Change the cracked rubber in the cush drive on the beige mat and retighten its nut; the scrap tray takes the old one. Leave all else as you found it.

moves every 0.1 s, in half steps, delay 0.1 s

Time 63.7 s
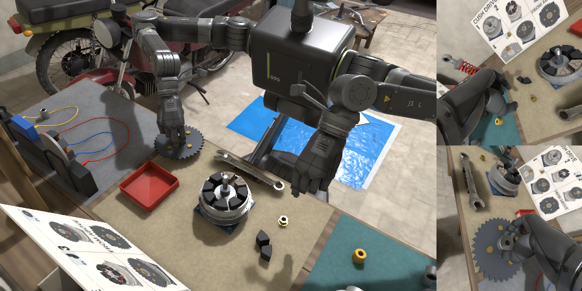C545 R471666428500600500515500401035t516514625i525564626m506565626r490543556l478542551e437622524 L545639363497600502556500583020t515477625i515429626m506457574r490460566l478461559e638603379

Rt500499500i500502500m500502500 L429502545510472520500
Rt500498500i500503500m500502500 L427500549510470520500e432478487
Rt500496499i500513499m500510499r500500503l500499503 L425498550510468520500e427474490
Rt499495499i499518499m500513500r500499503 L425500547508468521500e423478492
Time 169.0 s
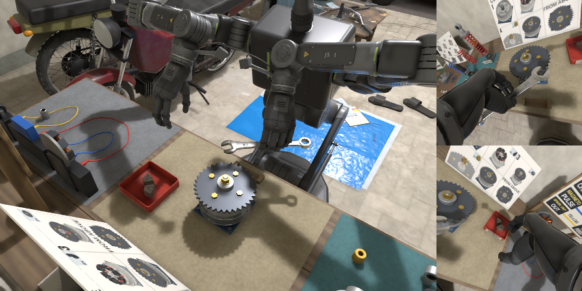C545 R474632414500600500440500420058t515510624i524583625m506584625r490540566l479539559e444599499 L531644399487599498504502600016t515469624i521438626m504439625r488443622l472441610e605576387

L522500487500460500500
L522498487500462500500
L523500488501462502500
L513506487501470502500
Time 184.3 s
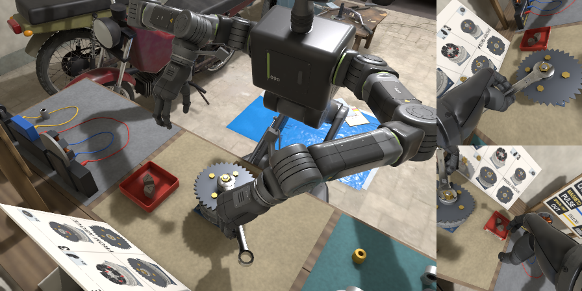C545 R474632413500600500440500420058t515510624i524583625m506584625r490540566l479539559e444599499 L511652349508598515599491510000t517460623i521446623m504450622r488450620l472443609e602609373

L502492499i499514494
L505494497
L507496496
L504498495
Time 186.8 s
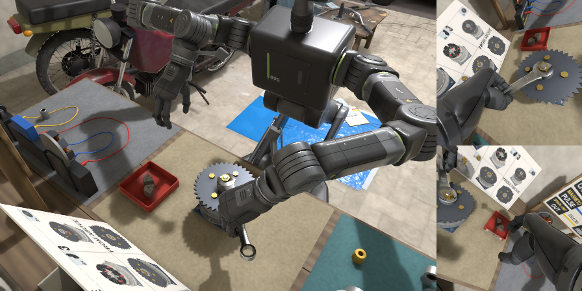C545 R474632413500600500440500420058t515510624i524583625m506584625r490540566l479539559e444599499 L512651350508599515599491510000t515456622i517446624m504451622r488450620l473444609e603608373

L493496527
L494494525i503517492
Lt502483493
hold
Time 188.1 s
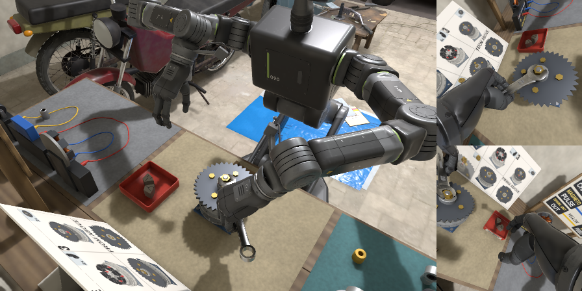C545 R473632414500600500440500420058t515510624i524583625m506584625r490540566l479539559e444599499 L512651351508598515599490510000t516456622i518447624m504451622r488450620l473444609e603609373

L510496485e498496501
L510492485
L509492483t503482492i501518492
L509490483
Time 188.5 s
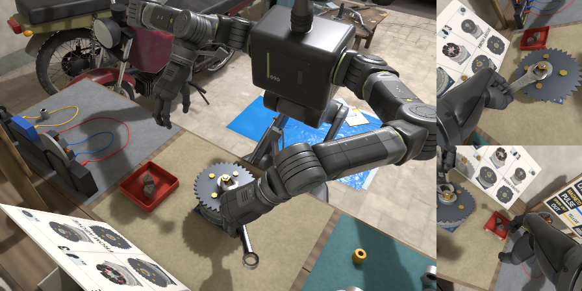C545 R473632414500600500440500420058t515510624i524583625m506584625r490540566l479539559e444599499 L513651348508599515599491510000t516456622i519447624m504451623r488450620l473444609e603608373

L512488481
L512486481t503481492i498518491m501502499
L510482482
Li497518491
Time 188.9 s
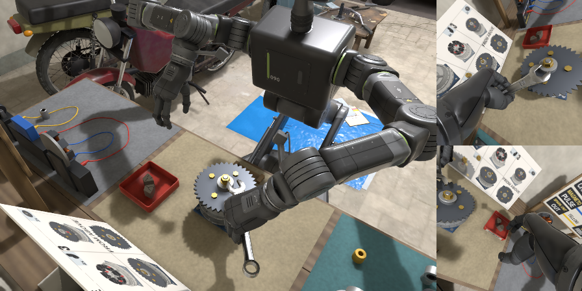C545 R474632413500600500440500420058t515510624i524583625m506584625r490540566l479539559e444599499 L516649344508598516599491510000t516456623i523448624m505452623r488450620l473444609e603608373

L503490498t503481491i497518491
L501496502
hold
hold
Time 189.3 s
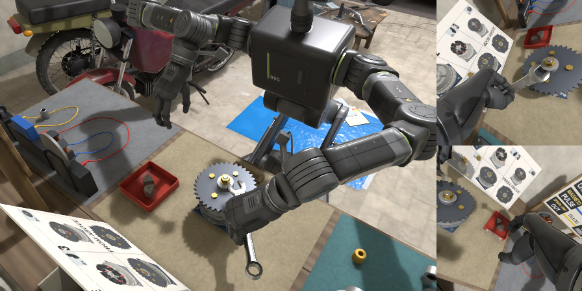C545 R474632414500600500440500420058t515510624i524583625m506584625r490540566l479539559e444599499 L516648343508598515599491510000t516456623i520448624m505452623r488450620l473444609e603608373

hold
L515482505498494501500
L528468509498486501500
L539458514498478504500t504481491
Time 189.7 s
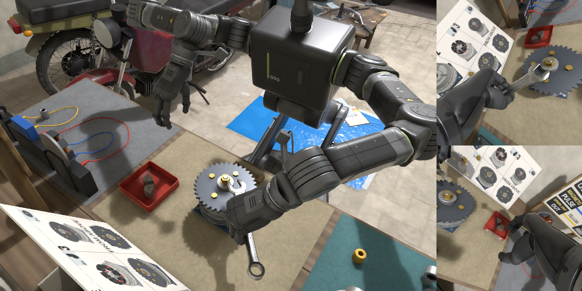C545 R473632413500600500440500420058t515510624i524583625m506584625r490540566l479539559e444599499 L518646344507599515599491514000t516456623i519448624m505452623r488450620l473444609e606607373

L543462525498474504500
L550472545498470504500e582474512
L556484562497464502500
L560488576498462504500
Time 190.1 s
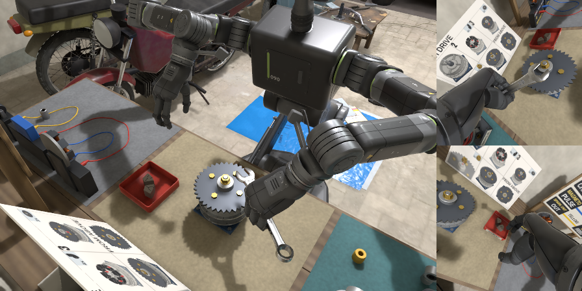C545 R474632413500600500440500420058t515510624i524583625m506584625r490540566l479539559e444598499 L527641351502599514594494533000t516456623i519448624m505452623r488450620l473444609e622602375

L559492579498460504500
L549494585498462504500t505481492
L537500592499462503500e549482524
L519506598498466501500
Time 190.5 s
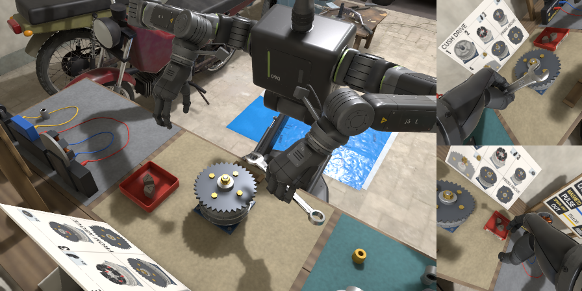C545 R474632413500600500440500420058t515510624i524583625m506584625r490540566l479539559e444599499 L536640367495599512582497556000t516457623i519448624m505452623r488450620l473444609e637600380

L502510597498472501500
L487510596498476501500
L480514596498478501500
L474518590497480499500
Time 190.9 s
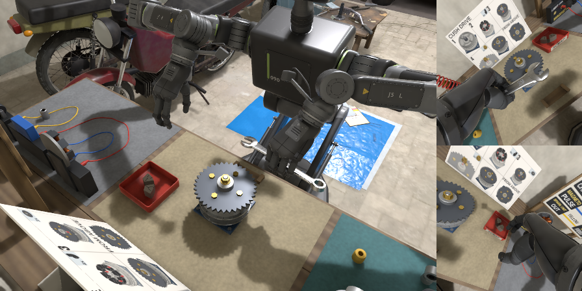C545 R474632414500600500440500420058t515510624i524583625m506584625r490540566l479539559e444599498 L535643385493599509571499570000t516457623i519448624m505452623r488450620l473444609e634595381

L469526584496484498500
L463534575496488493500e406458498
L461538563495492491500e396462502
L457542553491496489500e389470506
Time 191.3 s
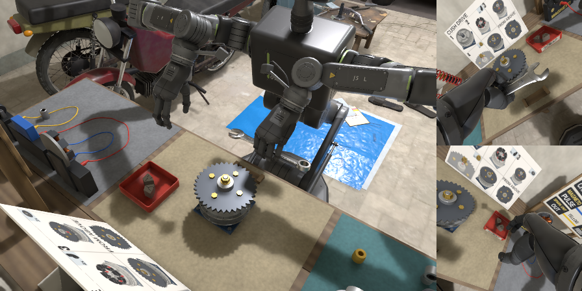C545 R473632414500600500440500420058t515510624i524583625m506584625r490540566l479539559e444599499 L528650399495600505565499576000t516457623i519448624m505452623r488450620l473444609e617587381

L454544544490498487500e387484507
L460548531490500487500e398494509
L470544520490500487500
L485546514490500487500
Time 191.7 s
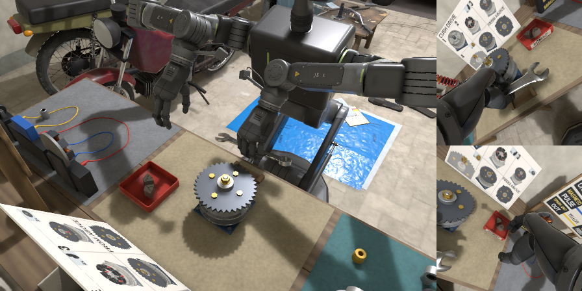C545 R473632414500600500440500420058t515510624i524583625m506584625r490540566l479539559e444599499 L521659406504600498564499577000t516457623i519448624m505452623r488450620l473444609e598585383

L493546509490500487500
L499542503490500487500
L500534500491500489500
L503520501t505481491
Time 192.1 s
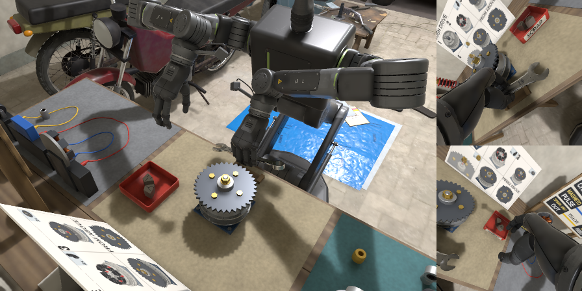C545 R473632414500600500440500420058t515510624i524583625m506584625r490540566l479539559e444599499 L520668406513599492564498577000t516457623i519448624m505452623r488450620l473444609e587587384

L503506501496500498500
hold
Li500519490
hold
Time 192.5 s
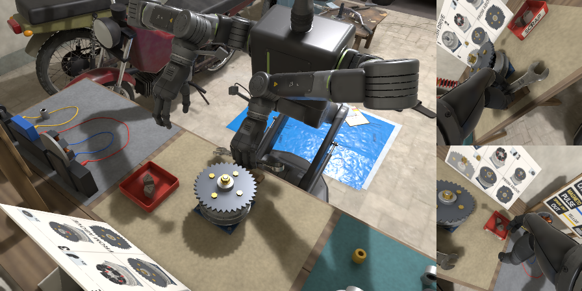C545 R473632414500600500440500420058t515510624i524583625m506584625r490540566l479539559e444599499 L520669406514599490564498577000t517456623i520448624m505452622r488450620l473444609e586588384

hold
Li499520490
hold
L503498501
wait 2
L502506499t505480491l499500500
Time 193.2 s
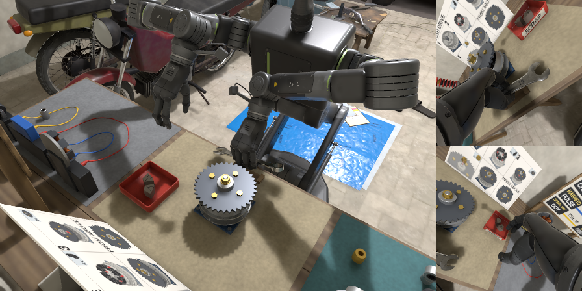C545 R473632414500600500440500420058t515510624i524583625m506584625r490540566l479539559e444599499 L520669406514599491564498577000t517457623i520448624m505452622r488450620l473444609e586588384

L503514498
L503520498
L503516498
L502508499
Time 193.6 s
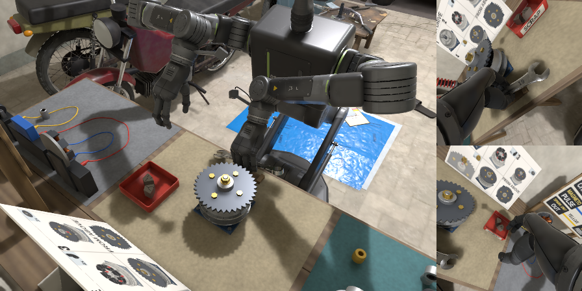C545 R473632414500600500440500420058t515510624i524583625m506584625r490540566l479539559e444599499 L520673405514599491564498577000t517457623i520448624m505452622r488450620l472444609e585590383

Lt506480491
hold
hold
L501498502t503490496i499510496m500501500
Lt499500500i500501500m500499500
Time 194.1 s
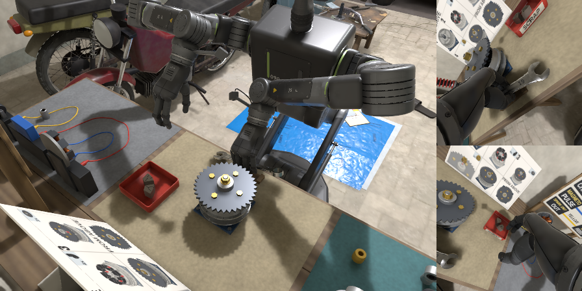C545 R473632414500600500440500420058t515510624i524583625m506584625r490540566l479539559e444599499 L520673405514599491564498577000t517457623i520448624m505452623r488450620l472444609e585590383

Lt500501500i500499500r500499500l500499500
Lt500501500i500499500m500498500r500498500l500498500
L503498501t500501499i500498499m500497500r500497500l500497500
Lt500502499i500498499m500497500r500496500l500497500
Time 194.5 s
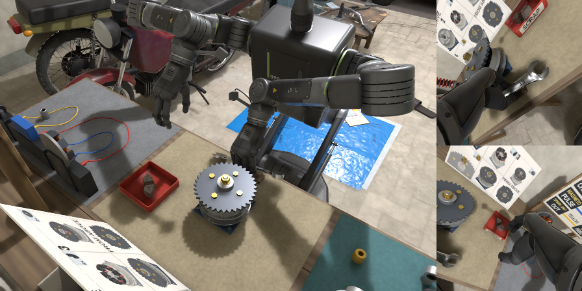C545 R473632414500600500440500420058t515510624i524583625m506584625r490540566l479539559e444599499 L520674405514599491564498577000t517460623i520445624m505450622r488448620l472442609e585590383

Lt499510500i501491500m500488501r500491500l500493500
Lt499519501i501485501m500484502r500487501l500487500
Lt499524500i500481501m500481502r499482501l500485500
Lt499513501i500489501m499487502r500484501l500488500
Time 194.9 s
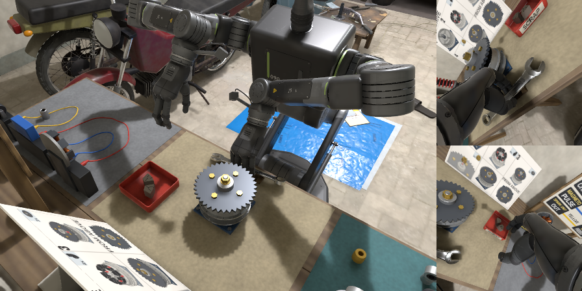C545 R473632414500600500440500420058t515510624i524583625m506584625r490540566l479539559e444599499 L520674405514599491564498577031t516478624i521430625m505433624r487434621l472429609e585590383

Lt499503501r500491501l501494500
hold
Lt500498500m500499500
Ll500501500
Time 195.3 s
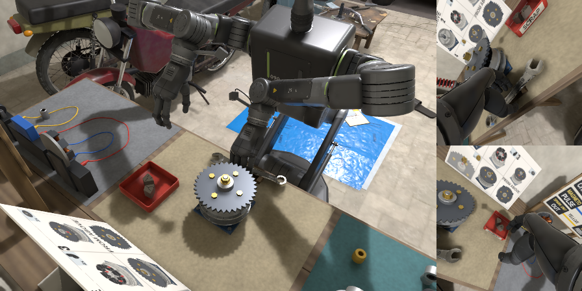C545 R473632414500600500440500420058t515510624i524583625m506584625r490540566l479539559e444599499 L520674405514599491564498577040t515481624i521426625m504426625r487425622l473423609e585590383

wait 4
L503480501e508484505
L502460499e517474509
L502442499e524468509
L504436500e530472508
L511416496501500502500e547462509
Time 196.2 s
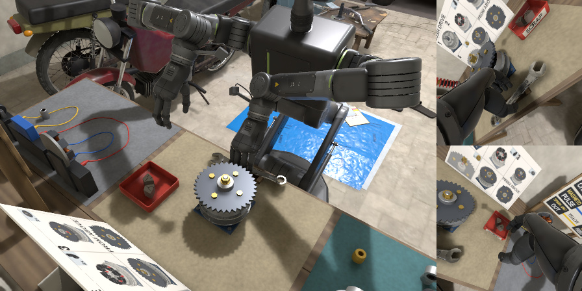C545 R473632414500600500440500420058t515510624i524583625m506584625r490540566l479539559e444599499 L520666405514599491564498577040t515481624i521426625m504426625r487425622l473423609e589585385

L523408488504500502500e567466507
L546412468503498505500e598476497
L568432450504496507500e621500488
L583444441505496509500e639518487
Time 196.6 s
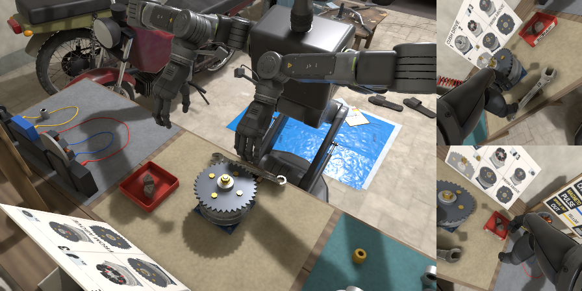C545 R473632414500600500440500420058t515510624i524583625m506584625r490540566l479539559e444599499 L526650401512599492563499577040t515481624i521426625m504426625r487425622l473423609e606580385

L589444438506496510500e646528494
L591444441506496510500e642536504
L589442442505496509500e631544513
L582448446507498508500e612548517
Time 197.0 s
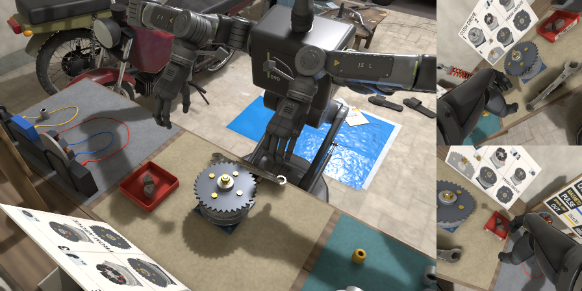C545 R474632414500600500440500420058t515510624i524583625m506584625r490540566l479539559e444599499 L542640390505600497561500579040t515481624i521426625m504426625r487425622l473423609e634587385

L571456451506498506500e593548519
L552466462503498505500e563534516
L537476476502498503500
L518482487
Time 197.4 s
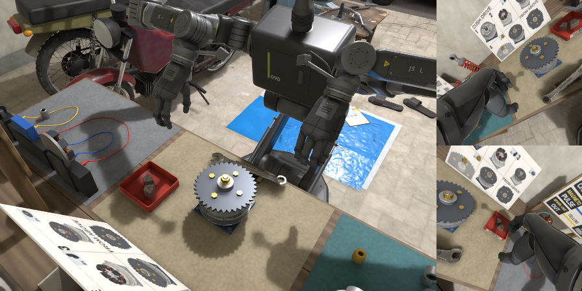C545 R474632413500600500440500420058t515510624i524583625m506584625r490540566l479539559e444599499 L555632381500600500560500580040t515481624i521426625m504426625r487425622l473423609e649595388

hold
hold
hold
hold
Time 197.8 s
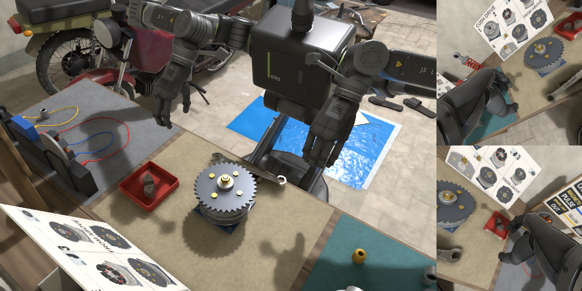C545 R474632414500600500440500420058t515510624i524583625m506584625r490540566l479539559e444599499 L556631379500600500560500580040t515481624i521426625m504426625r487425622l473423609e649595388

hold
L499496505
hold
hold
hold
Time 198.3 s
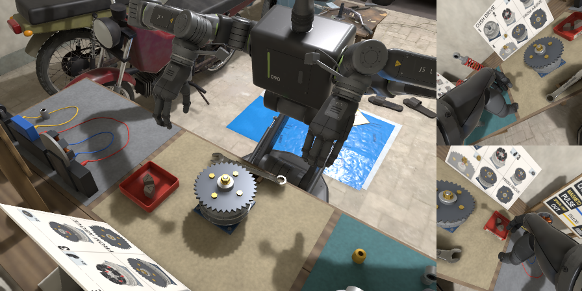C545 R474632414500600500440500420058t515510624i524583625m506584625r490540566l479539559e444599499 L556631380500600500560500580040t515481624i521426625m504426625r487425622l473423609e649595388

hold
hold
hold
hold
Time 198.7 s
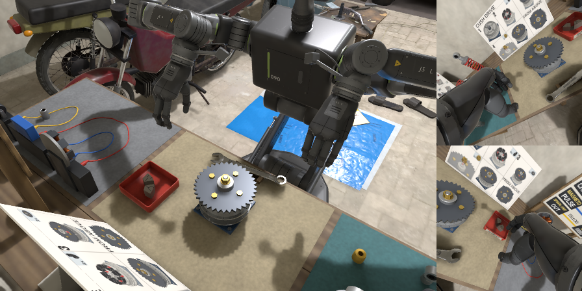C545 R474632414500600500440500420058t515510624i524583625m506584625r490540566l479539559e444599499 L556631380500600500560500580040t515481624i521426625m504426625r487425622l473423609e649595388

hold
hold
hold
